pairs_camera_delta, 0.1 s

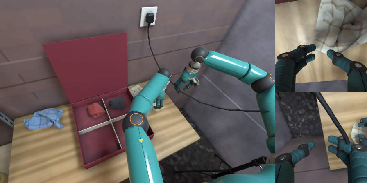R 261 -13 786, -8 65 75, -95 18 -26, 28, tips 0 -23 145, 12 22 146, -12 22 146. L 109 75 823, -8 66 75, -27 -73 62, 23, tips 0 21 145, 12 -19 146, -12 -20 146. Base. Camera 1447, 8 -65 -75

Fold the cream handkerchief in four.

R: position x=+0 y=+0 z=+0 grip=+1 thumb thumb_x=+0 thumb_y=+0 thumb_z=+0 index index_x=+0 index_y=+0 index_z=+0 middle middle_x=+0 middle_y=+0 middle_z=+0 | L: position x=-2 y=+8 z=+12 rotation rx=-1.4 ry=+5.5 rz=+6.1 grip=-3 thumb thumb_x=+0 thumb_y=+0 thumb_z=+0 index index_x=+0 index_y=+1 index_z=+0 middle middle_x=+0 middle_y=+1 middle_z=+0 | base forward=+0 left=+0 turn_left=+0.0
